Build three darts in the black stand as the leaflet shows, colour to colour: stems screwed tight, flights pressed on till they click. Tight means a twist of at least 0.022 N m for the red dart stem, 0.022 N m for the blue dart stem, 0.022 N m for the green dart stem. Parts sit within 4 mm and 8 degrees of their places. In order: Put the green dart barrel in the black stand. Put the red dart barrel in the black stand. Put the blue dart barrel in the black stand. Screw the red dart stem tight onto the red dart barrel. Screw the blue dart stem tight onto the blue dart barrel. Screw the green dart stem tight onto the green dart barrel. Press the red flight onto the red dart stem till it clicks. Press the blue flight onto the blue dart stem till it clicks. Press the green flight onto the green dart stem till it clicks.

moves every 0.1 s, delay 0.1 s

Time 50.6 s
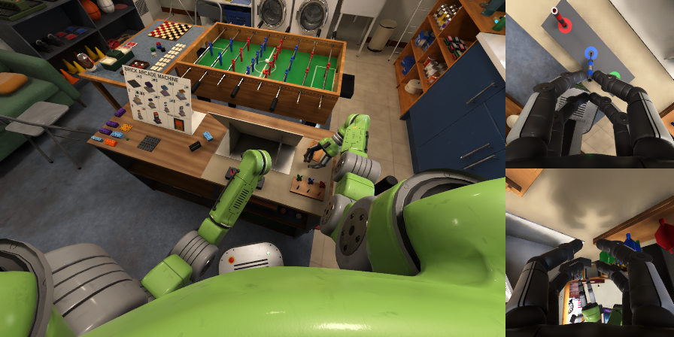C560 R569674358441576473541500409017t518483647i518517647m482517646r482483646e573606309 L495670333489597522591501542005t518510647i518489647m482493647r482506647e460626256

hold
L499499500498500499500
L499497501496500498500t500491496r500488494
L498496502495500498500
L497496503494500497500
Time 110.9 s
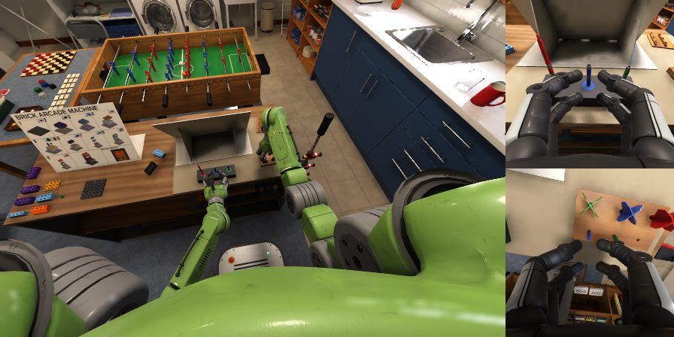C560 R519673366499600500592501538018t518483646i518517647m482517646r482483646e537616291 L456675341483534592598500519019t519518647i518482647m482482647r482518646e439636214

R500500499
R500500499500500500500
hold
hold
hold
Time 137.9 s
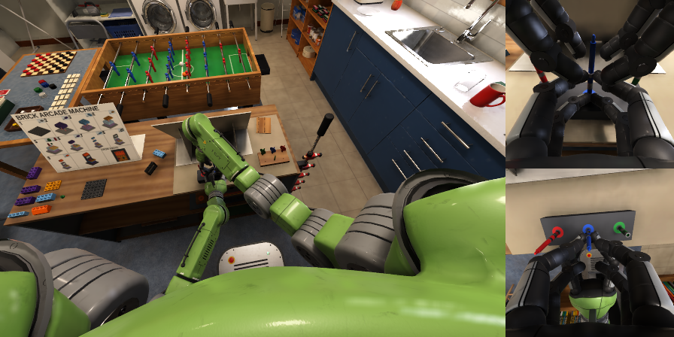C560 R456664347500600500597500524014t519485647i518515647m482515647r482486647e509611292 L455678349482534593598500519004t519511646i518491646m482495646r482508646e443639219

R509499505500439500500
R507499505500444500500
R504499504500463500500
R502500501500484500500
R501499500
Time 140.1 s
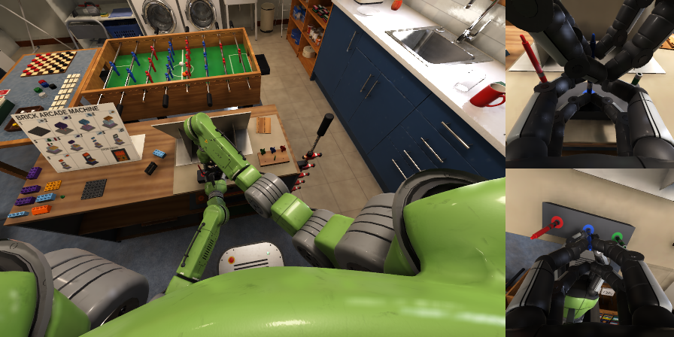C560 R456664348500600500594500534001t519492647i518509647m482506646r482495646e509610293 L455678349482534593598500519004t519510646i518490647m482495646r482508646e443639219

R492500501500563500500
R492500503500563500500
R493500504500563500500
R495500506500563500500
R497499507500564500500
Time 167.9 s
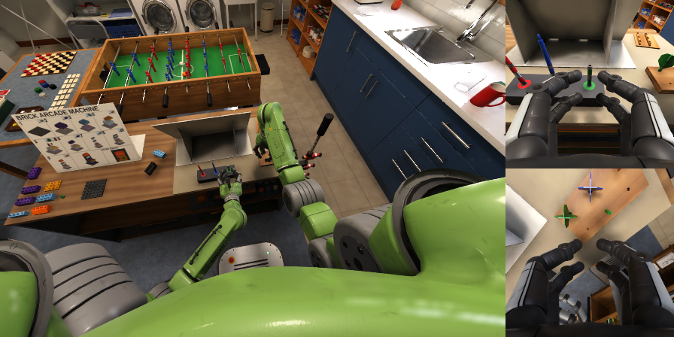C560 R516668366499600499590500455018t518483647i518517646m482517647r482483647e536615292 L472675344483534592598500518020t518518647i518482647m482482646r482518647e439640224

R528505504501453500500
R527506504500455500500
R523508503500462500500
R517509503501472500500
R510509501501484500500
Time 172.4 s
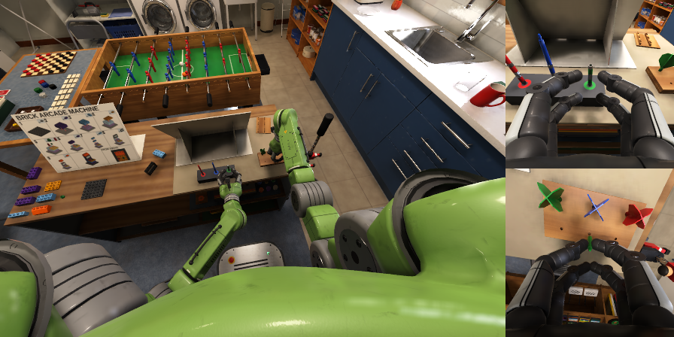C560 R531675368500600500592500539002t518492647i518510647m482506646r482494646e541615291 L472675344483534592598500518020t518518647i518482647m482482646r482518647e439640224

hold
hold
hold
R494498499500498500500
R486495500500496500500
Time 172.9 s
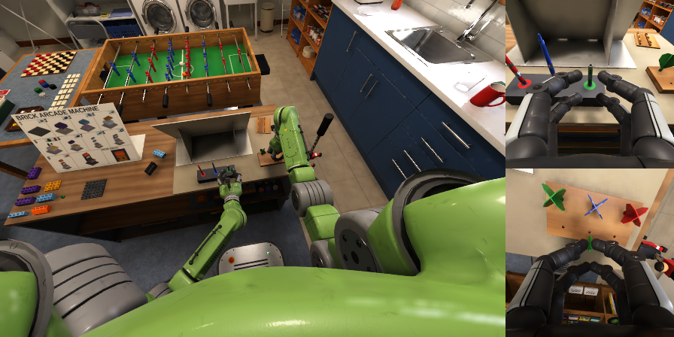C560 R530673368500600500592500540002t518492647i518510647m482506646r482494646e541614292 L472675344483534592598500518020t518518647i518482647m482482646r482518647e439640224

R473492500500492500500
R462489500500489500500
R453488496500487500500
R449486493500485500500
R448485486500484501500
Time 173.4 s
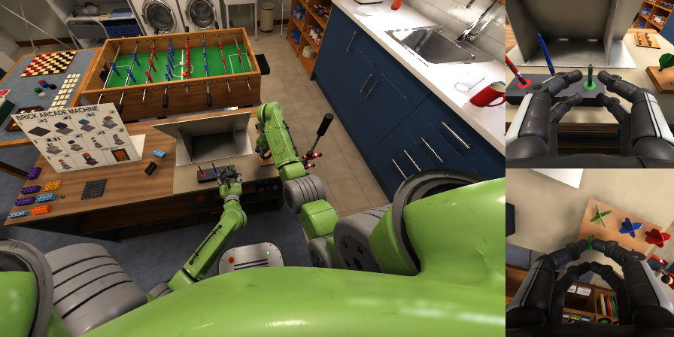C560 R513669368501600500584499555002t518492647i518510647m482506646r482494646e535611294 L472676344483534592598500518020t518518647i518482647m482482646r482518647e439640224

R449484481500484501500
R451486477500484501500
R451486476500484500500
R453488476500485500500
R457489478500486501500
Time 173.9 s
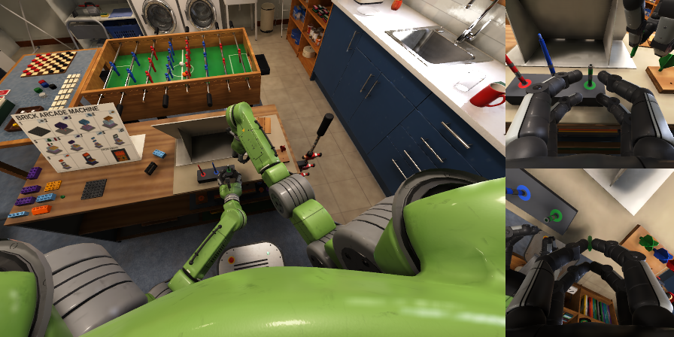C560 R487662358501600501564499577002t518492647i518510647m482506646r482494646e526608292 L472675344483534592598500518020t518518647i518482647m482482646r482518647e439640224

R466495483499489501500
R476500488499492501500
R488504493
R496504497
R500502499
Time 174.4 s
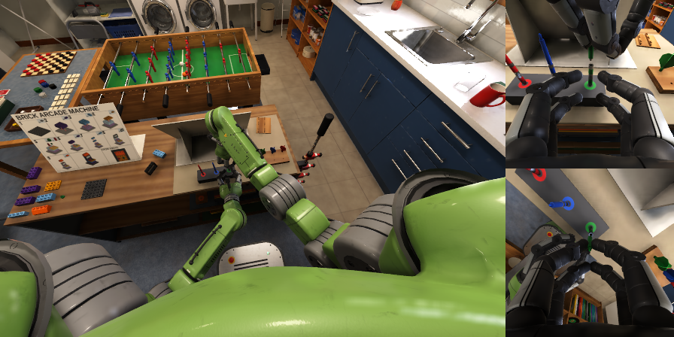C560 R474661351500600500552500585002t518492647i518510647m482506646r482494646e520606290 L472676344483534592598500518020t518518647i518482647m482482646r482518647e439640224

R501502499
hold
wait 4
R501499499
hold
hold
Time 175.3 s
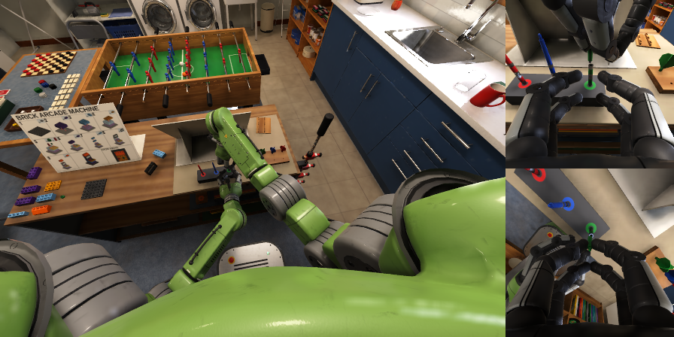C560 R474662351500600500553500585002t518492647i518510647m482506646r482494646e520607290 L472675344483534592598500518020t518518647i518482647m482482646r482518647e439640224

R502501500 L500501504
R502502501 L499503510
R502503500 L498505515
R501502500 L498505516
R501502499 L499504512
R500502499 L499502506
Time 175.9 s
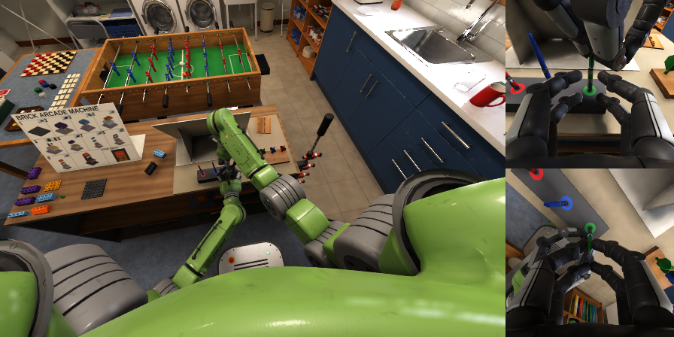C560 R474663352500600499553500585002t518492647i518510647m482506646r482494646e520607290 L471678349483534592598500518020t518518647i518482647m482482646r482518647e442641227

L500500502
L500499501
hold
hold
hold
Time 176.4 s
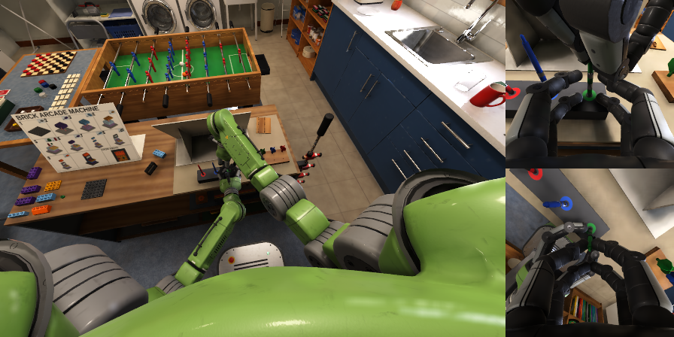C560 R474664352500600500553500585002t518492647i518510646m482506646r482494646e520608290 L471678352483534592598500518020t518518647i518482647m482482646r482518647e443641229

Lt500494500i500505500m500505500r500495500
hold
Lt500494500i500505500r500495500
Lt500494500i500505500m500505500r500495500
Lt500494500i500505500m500505500r500495500
Lt500499500i500505500m500505500r500495500
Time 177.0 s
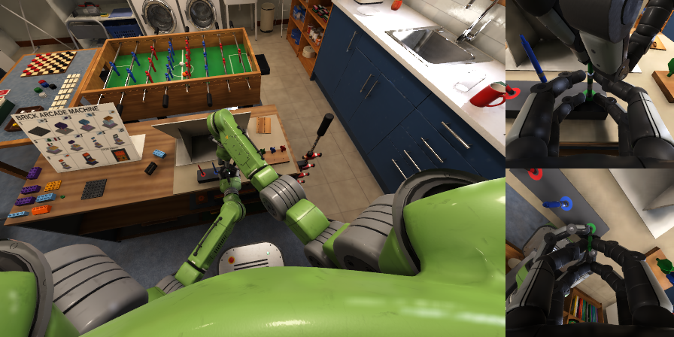C560 R474664352500600500553500585002t518492647i518510646m482506646r482494646e520608290 L471678352483534592598500518008t518511647i518488647m482487647r482512647e443641229

L500500499i500501500m500505500r500494500
Li500500499m500505500r500495500
Lt500496498i500504498m500502499r500498499
Lt500492497i500509497m500506497r500494497
Lr500494496
hold
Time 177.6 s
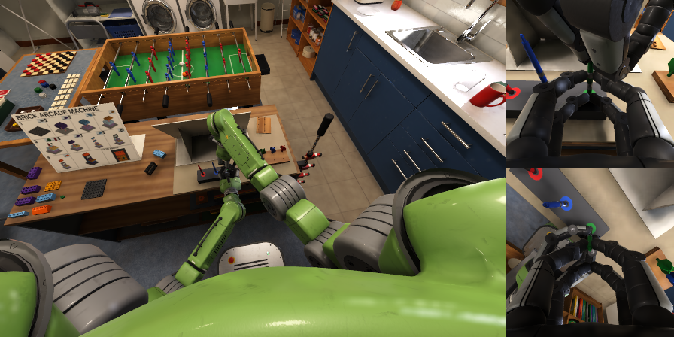C560 R474664352500600500553500585002t518492647i518510646m482506646r482494646e520608290 L471678352483534592598500518004t518510647i518490647m482493646r482506646e443641229

hold
R498500497501524500500t500509496i500489496m500491496r500509496 Li500508497r500495498
R495500495501549500500i500488496m500490496r500510496
R493500494500562500500
R492500495500563500500i500488495m500490495
R491500498500563500500
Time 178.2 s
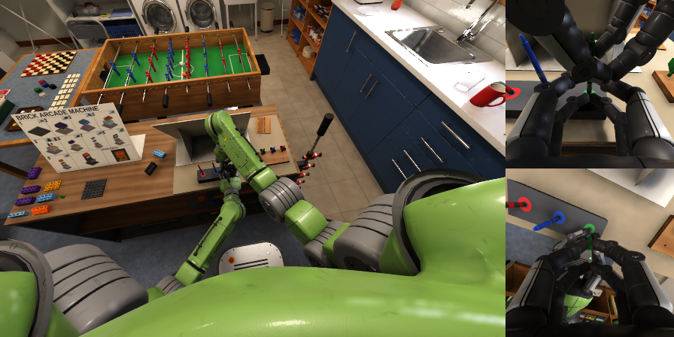C560 R472664350500600500589500545001t518492647i518509647m482506646r482494646e519610290 L471678352483534592598500518004t518510647i518490647m482493646r482506646e443641229

R491500500500563500500
R492500502500564500500
R493500504500564500500
R494500506500563500500
R496500507500563500500
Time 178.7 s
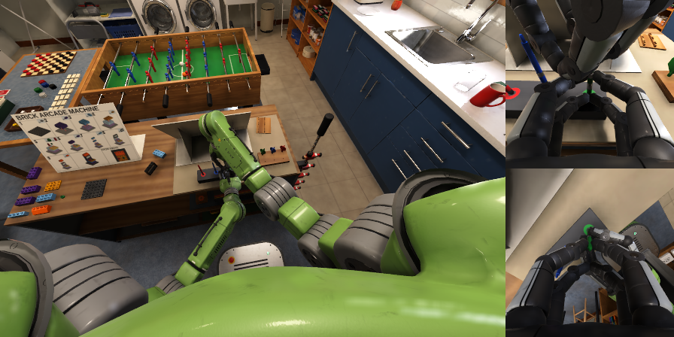C560 R468664351500600500579500439001t518492647i518509647m482506646r482494646e516614292 L471678352483534592598500518004t518510647i518490647m482493646r482506646e443641229

R498500508501563500500
R500500508501563500500
R502500508501563501500
R504500508500563501500
R506500507500563501500
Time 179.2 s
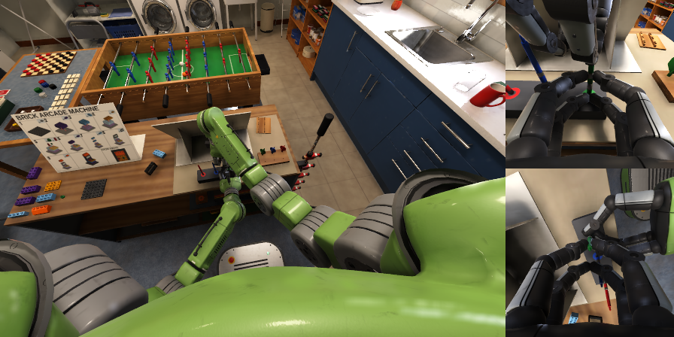C560 R466664355500600501480501402001t518492647i518509647m482506646r482494646e513616296 L471678352483534592598500518003t518510647i518491647m482493646r482506646e443641229

R507500506500563500500
R508500505500563500500
R509500503500563500500
R510500501501563500500
R510500498501563500500
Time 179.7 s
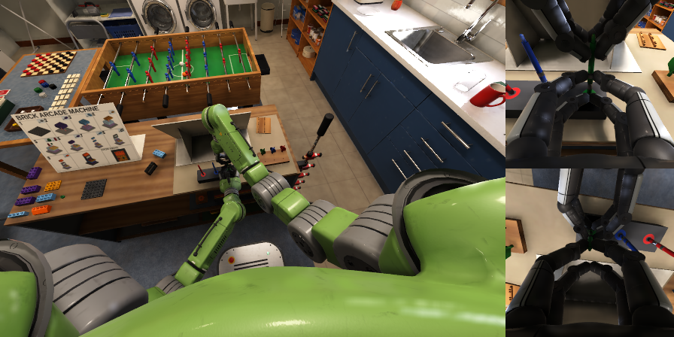C560 R470664358500600500403500476001t518492647i518509647m482506646r482494646e514619298 L471678351483534592598500518003t518510647i518491647m482493646r482506646e443641229

R510500496500563500500
R509500494500563501500
R507500493500563500500
R506500492500559500500t500507497i500491496m500493497r500508497
R503500494500539500500t500502499i500497499m500497499r500503499
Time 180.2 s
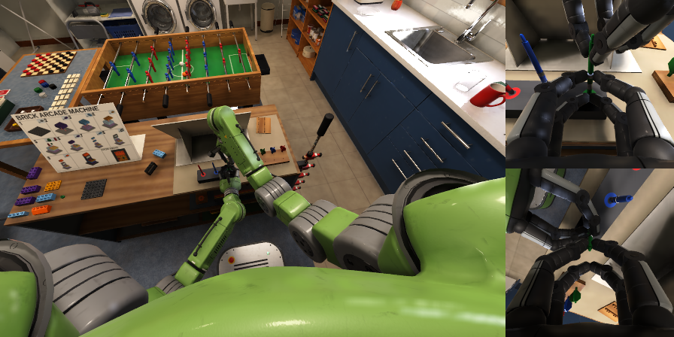C560 R474664357500600500436500577001t518492647i518509647m482506646r482494646e517623296 L471678351483534592598500518003t518510647i518491647m482493646r482506646e443641228

Rt500499500i500501500m500501500r500499500
R500500500500496500500t500498500i500501500m500501500r500499500
R500500502500483500500t500498500i500502500m500502500r500498500
R498499504500465500500t500498500i500502500m500502500r500498500
R495499506500449500500t500495500i500505500m500506500r500494500
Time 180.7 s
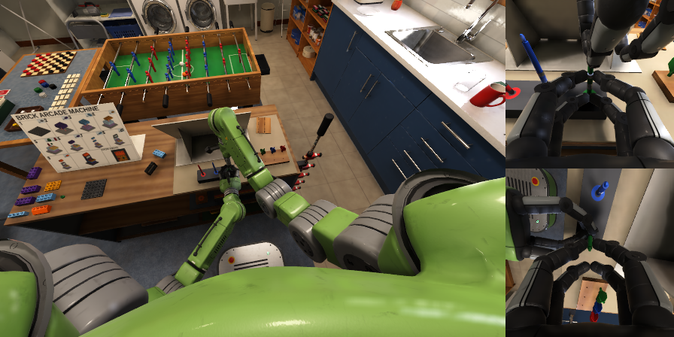C560 R475664356500600500457500590005t518490647i518511647m482508646r482492646e517624295 L471678352483534592598500518003t518510647i518490647m482493646r482506646e443641229

R493499506500440500500r500494500
R492499504500438500500i500502499m500505500r500495500
R492499501500438500500
R491499500501439500500
R491499498501438500500r500499500
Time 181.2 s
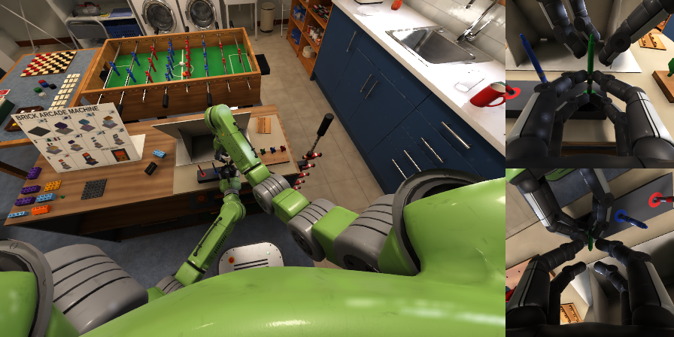C560 R471664358500600500401500512014t518485647i518515646m482514646r482486646e515620298 L471678351483534592598500518003t518510647i518490647m482493646r482506646e443641228

R492499496500438500500
R493499493500439500500
R494499492500439500500
R496500491500438500500
R498500490500438500500e501493494 Le500501501
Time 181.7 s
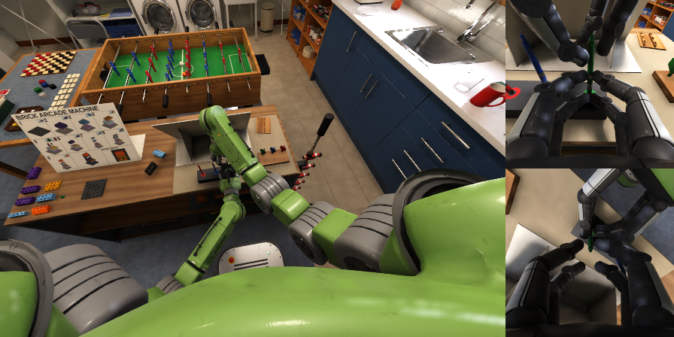C560 R467664357500600500444500417014t518485647i518515646m482514646r482485646e513617297 L471678351483534592598500518003t518510647i518490647m482493646r482506646e443641228

R500499490500439500500
R502499490500439500500
R504499491500439500500
R506499491500438500500
R507500493500438500500
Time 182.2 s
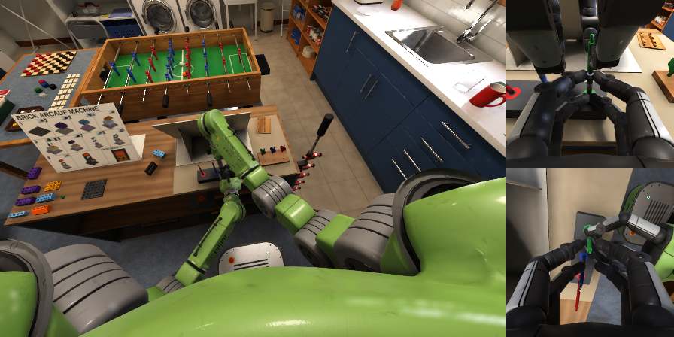C560 R467664352500600500548500412014t518485647i518515646m482514646r482485646e515615293 L471678351483534592598500518003t518510647i518490647m482493646r482506646e443642228

R508500494500438499500
R509499496500438499500
R510499498500438500500
R510500500500439500500
R510500502500439500500
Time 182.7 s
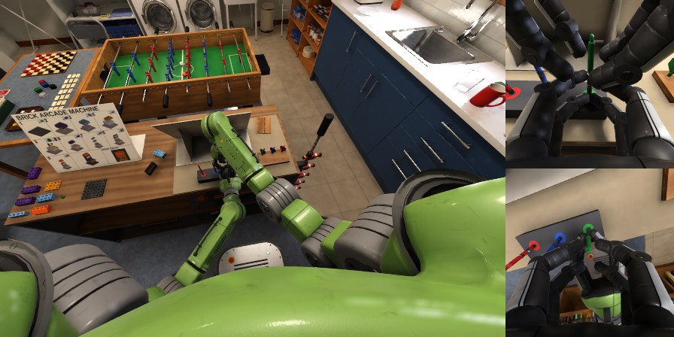C560 R471664350500600500600500503014t518485647i518515646m482514646r482485646e518613290 L471678352483534592598500518003t518510647i518490647m482493646r482506646e443642228

R508499504500439500500
R507499505500443500500
R504499503500463500500
R502499501500484499500
hold
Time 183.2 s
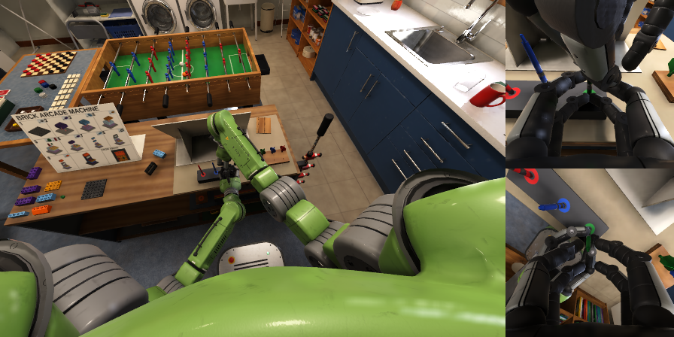C560 R474664352500600500555500584014t518485647i518515646m482514646r482485646e520609290 L471678352483534592598500518003t518510647i518490647m482493646r482506646e443642228

R501499499500500500500
R501500499
hold
hold
R500499499
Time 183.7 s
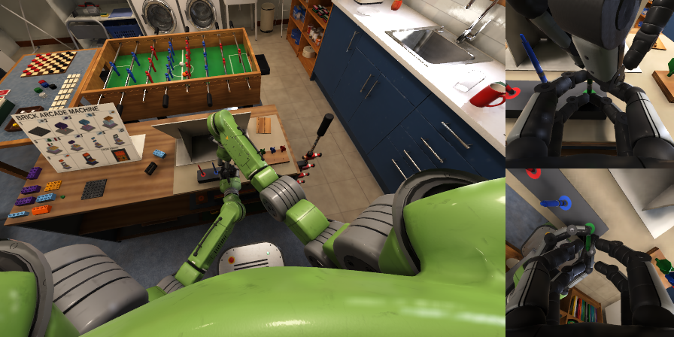C560 R474664352500600500552500585014t518485647i518515646m482514646r482485646e520609290 L471678352483534592598500518003t518510647i518490647m482493646r482506646e443642229

Rt500504500i500498501m500498501r500502501
Rt500506500i500496501m500496501r500504501
Rm500496500r500505500
Rt500506500i500494500m500494500r500506500
Rt500500499i500494500m500494500r500506500
Ri500494500m500495500r500506500
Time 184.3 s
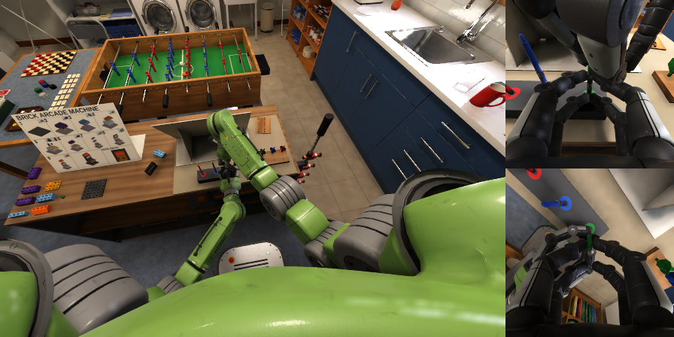C560 R474664352500600500552500585004t518491647i518511647m482510647r482491647e520608290 L471678352483534592598500518003t518510647i518490647m482493646r482506646e443642229

R500499498500504500500t500504498i500496498m500498498r500503498
R498499496500525501500t500510497i500493496m500494496r500507496
R495499494500548501500t500513495i500490494m500489494r500511494
R493499494500560500500t500511496i500488494r500510495
R491499495500563500500
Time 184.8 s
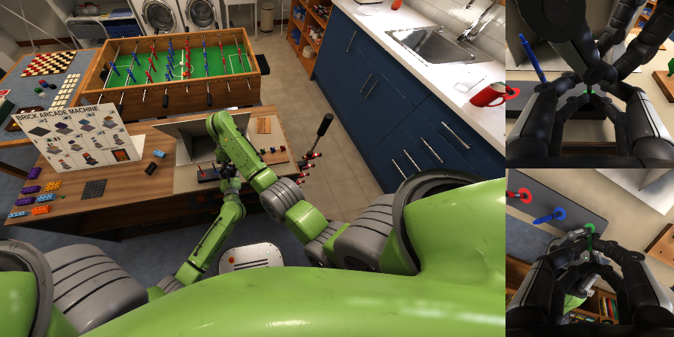C560 R473664350500600500584500554001t518492647i518509647m482506646r482495646e520610289 L471678352483534592598500518003t518510647i518490647m482493646r482506646e443642229

R491499498500563500500
R491499500500563500500t500509496
R492500502500563500500
R492500504500564500500
R494499505500563500500
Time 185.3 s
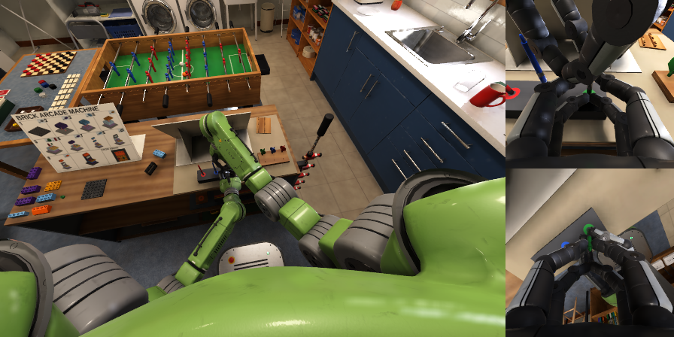C560 R468664350500600500586500448001t518492647i518509647m482506645r482495646e516614291 L471678352483535592598500518003t518510647i518490647m482493646r482506646e443642229

R495499506500563500500
R497499508500563500500
R499499509501563500500
R501499509501563500500
R503499508500563500500
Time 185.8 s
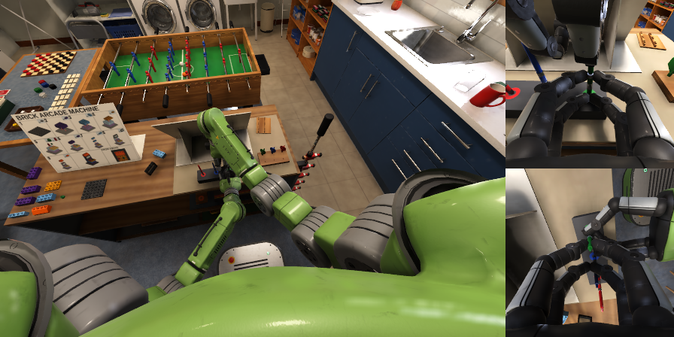C560 R466664355500600500491500400001t518492647i518509647m482506645r482495646e513616295 L471678351483534592598500518003t518510647i518490647m482493646r482506646e443642228

R506499507500564501500
R507499506500563500500
R508500505500563500500
R509499503500563500500
R510499501500563500500
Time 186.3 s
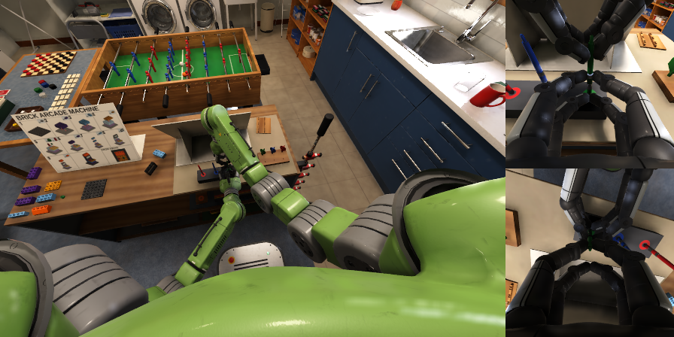C560 R469664358500600500406500465001t518492647i518509647m482506645r482495646e514618298 L471678351483534592598500518003t518509647i518490647m482493646r482506646e443642228

R510500499500563500500
R510499497500563500500
R509499494500563500500
R508500492500563500500
R506500492500559500500t500507497i500490496m500493497r500507497
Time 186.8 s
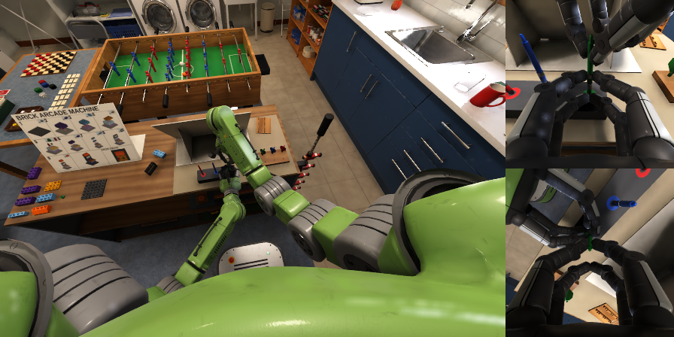C560 R473664357500600500428500569001t518492647i518509647m482506645r482495646e516622297 L471678351483535592598500518003t518509647i518490647m482493646r482506646e443642228

R504499494500539500500t500502499i500497499m500498499r500502499
Rt500499500i500501500m500501500r500499500
R500500500500496500500t500499500i500501500m500501500r500499500
R499500502500483500500t500498500i500502500m500502500r500498500
R497499504500465500500t500498500i500502500m500502500r500498500
